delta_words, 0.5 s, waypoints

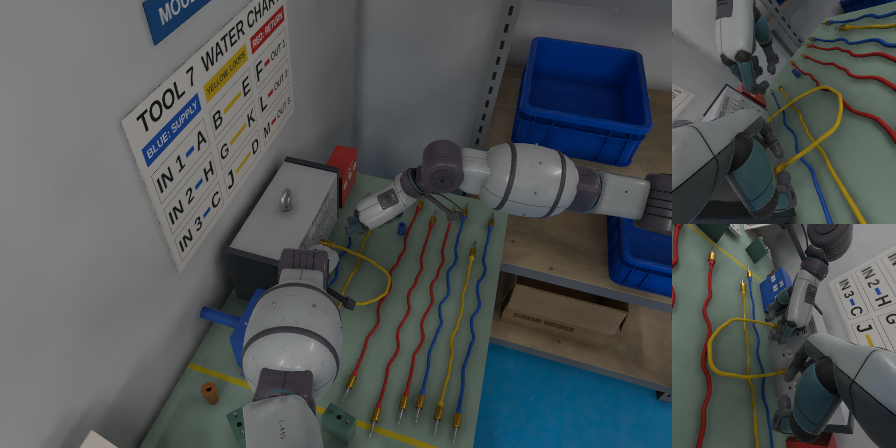R 71 855 790, -18 89 41, -91 0 -41, 12, tips 24 35 133, 26 81 135, 9 55 93. L -56 917 659, -24 97 8, -33 0 -95, 13, tips 24 -35 133, 26 -81 135, 9 -55 93. Base. Camera 961, 0 73 68, 100 0 0

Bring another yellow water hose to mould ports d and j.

R right 5 up 21 away 11 tipnear 1 cw 3 open 9t500492500i499508500m500500500 L right 36 up 80 near 24 tipaway 1 ccw 13 tipleft 3 open 9t500507500i499492500m500500499 B500500500
